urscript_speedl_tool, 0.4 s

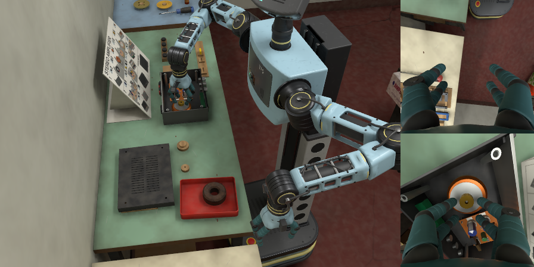R -122 1137 1276, 0 100 0, -96 0 29, 34, tips 18 -25 131, 19 25 131, -19 24 131, -19 -24 131. L 167 1029 572, 0 100 0, 97 0 24, 76, tips 19 46 131, 19 -46 131, -19 -46 131, -19 46 132. Base. Camera 2030, -3 73 68, 100 4 0

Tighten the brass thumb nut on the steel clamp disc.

speedl(in_tool([0.016, 0.035, -0.001, 0.00, 0.00, -2.21]), a=5) # right
rq_move(177) # right
set_thumb([0.000, 0.000, 0.000]) # right
set_index([0.000, 0.000, 0.000]) # right
set_middle([0.000, 0.000, 0.000]) # right
set_ring([0.000, 0.000, 0.000]) # right
speedl(in_tool([0.000, 0.000, 0.000, 0.00, 0.00, 0.00]), a=5) # left
rq_move(83) # left
set_thumb([0.000, 0.000, 0.000]) # left
set_index([0.000, 0.000, 0.000]) # left
set_middle([0.000, 0.000, 0.000]) # left
set_ring([0.000, 0.000, 0.000]) # left
set_base([0.000, 0.000, 0.000])
